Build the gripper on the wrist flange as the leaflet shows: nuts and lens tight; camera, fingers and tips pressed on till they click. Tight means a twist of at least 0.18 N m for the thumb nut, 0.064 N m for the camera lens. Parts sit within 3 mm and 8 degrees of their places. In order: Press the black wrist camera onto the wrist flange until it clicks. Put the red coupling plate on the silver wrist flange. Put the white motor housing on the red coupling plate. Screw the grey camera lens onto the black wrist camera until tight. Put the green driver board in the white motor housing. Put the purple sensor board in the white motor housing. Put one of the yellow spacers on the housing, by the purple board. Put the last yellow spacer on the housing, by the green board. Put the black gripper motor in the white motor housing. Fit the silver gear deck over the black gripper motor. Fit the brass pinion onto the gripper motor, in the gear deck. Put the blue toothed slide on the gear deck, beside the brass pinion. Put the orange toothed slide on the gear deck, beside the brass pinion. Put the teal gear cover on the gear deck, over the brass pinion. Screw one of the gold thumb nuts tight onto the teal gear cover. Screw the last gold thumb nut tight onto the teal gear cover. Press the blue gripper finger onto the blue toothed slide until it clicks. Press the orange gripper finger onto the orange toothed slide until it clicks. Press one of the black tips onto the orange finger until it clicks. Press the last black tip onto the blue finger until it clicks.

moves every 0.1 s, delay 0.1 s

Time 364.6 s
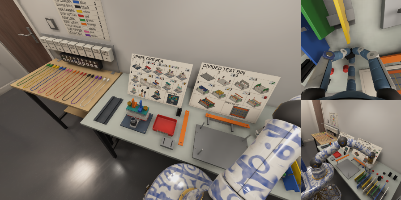C548 R657664326501600500458500591011t500491645i509506646m485512650e592565292

R500494500t500496503i505502501
R500487500t500492505i511504503
R500479500t500490506i512504503
R500475500t500496502i504501501
R499483499t500504498i498499500
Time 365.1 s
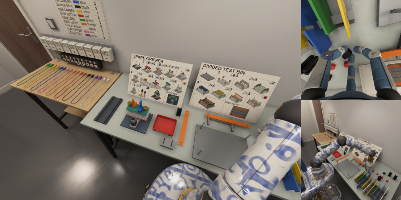C548 R657658326501600500458500591018t500480651i516508648m490507648e591563291

Rt500513493i496499499m504495498
hold
R500500500t500509496i498500499
R500501500t500511495
R500509500t500514494
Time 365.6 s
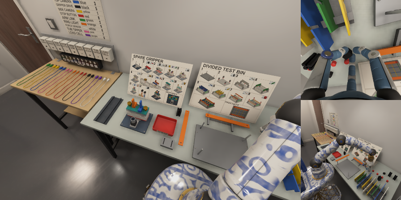C548 R657655326501600500458500591013t500484648i513507647m491510649e590561290

R500517500t500517492
R500517500t500518491
R500513500
R500510500
R500508501e500505505
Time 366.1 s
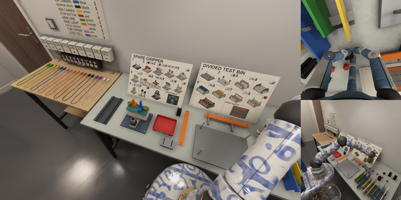C548 R657662326500600500458500591012t500494644i512507646m486515651e592564291

R500505500
hold
hold
hold
Rt500494503m508491496
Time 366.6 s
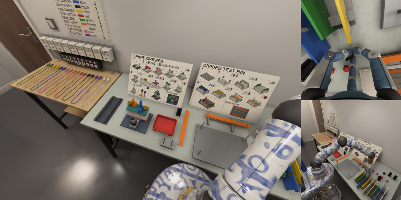C548 R657664326501600500458500591012t500495643i512507646m485516651e592564292

Rt500498501m503496499
Rt500501499i501500500m500501500
Rt500503498i501501500m498502500
Rt500501498i502501500m497502500
Rt500499499i503502500m497501499
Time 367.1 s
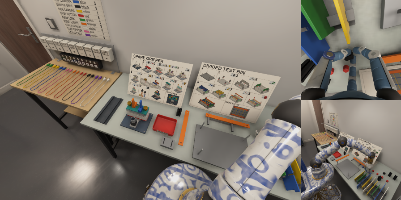C548 R657664326501600500458500591015t500492644i513508646m484517651e592565292

Rt500494500i505503500m495501498
Rt500486502i510505500m492500497
Rt500482502i512507500m491500497
Rt500486502i508505500m494498498
Ri503502500m498498499
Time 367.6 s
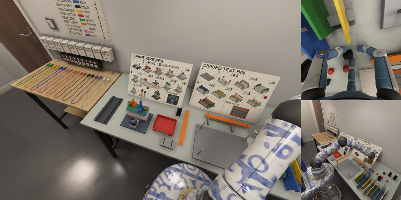C548 R657664326501600500458500591039t500476646i524514646m475517648e592565292

hold
hold
Rt500499500
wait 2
R502500502500504500500t500504500i496498500m505496499
R505501503499508501500
R506502503499509501500t500504500i496498500
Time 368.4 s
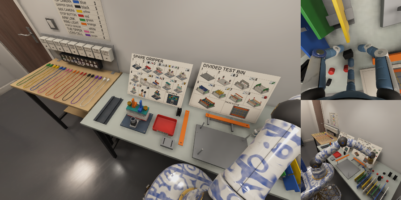C548 R658664326500600500462500592038t500473646i524514646m477514647e592565292

R506501502500508500500i498498499m503498499
R503501501t500507497i491494496m510495496
Rt500501500i499499500m501500500
Rt500505499i494496498m506497498
R500499500t500498502i503502502m496502502
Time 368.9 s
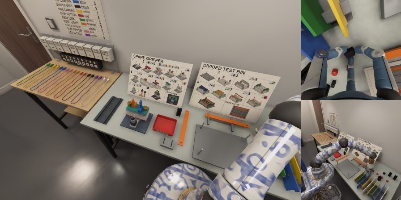C548 R660665327500600500470500595025t500479645i518510645m483510645e594568294

R500499500500501500500t500506501i495498501m503498501
Rm503498502
R500500500500500500500i496498501m504498501
hold
Rt500503500i498498501m504497500
